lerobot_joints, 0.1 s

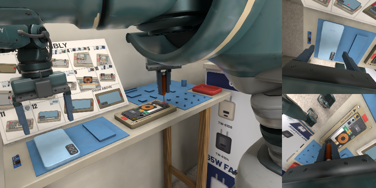R joints 72 20 -79 119 -103 102 125, 326 -22 84, 0 0 -100, 49 87 0, 15. L joints 85 79 -92 122 -95 85 43, 362 341 74, 0 0 -100, 1 -100 0, 92. Torso joints 388. Base. Camera -116 395 271, 77 -56 -31, -60 -80 -6
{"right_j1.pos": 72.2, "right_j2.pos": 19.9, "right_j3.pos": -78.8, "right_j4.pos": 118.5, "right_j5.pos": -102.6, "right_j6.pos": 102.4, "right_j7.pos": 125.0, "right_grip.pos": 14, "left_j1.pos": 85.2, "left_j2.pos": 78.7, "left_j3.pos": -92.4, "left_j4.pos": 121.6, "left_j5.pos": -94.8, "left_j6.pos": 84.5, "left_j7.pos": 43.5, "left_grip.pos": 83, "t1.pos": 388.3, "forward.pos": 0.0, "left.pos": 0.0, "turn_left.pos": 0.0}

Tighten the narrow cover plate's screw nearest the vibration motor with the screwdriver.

{"right_j1.pos": 71.8, "right_j2.pos": 19.8, "right_j3.pos": -78.5, "right_j4.pos": 118.5, "right_j5.pos": -102.9, "right_j6.pos": 102.7, "right_j7.pos": 129.9, "right_grip.pos": 0, "left_j1.pos": 85.2, "left_j2.pos": 78.7, "left_j3.pos": -92.4, "left_j4.pos": 121.5, "left_j5.pos": -94.8, "left_j6.pos": 84.5, "left_j7.pos": 43.4, "left_grip.pos": 83, "t1.pos": 388.1, "forward.pos": 0.0, "left.pos": 0.0, "turn_left.pos": 0.0}
